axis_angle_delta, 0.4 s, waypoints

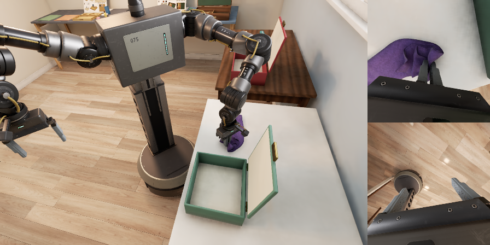R 381 -505 1128, 0 0 -100, 0 -100 0, 110. L 512 173 819, 1 1 -100, 7 -100 -1, 7. Base. Camera 970 -265 1581, -65 30 -70, 49 87 -8

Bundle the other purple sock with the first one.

right position: 0.1 0.0 0.0; rotation: -0.27 0.96 0.05 0.1
left position: -1.4 3.3 4.8; rotation: -0.59 0.15 0.80 22.6; gripper: 0.7
base: 0.0 0.0 0.0
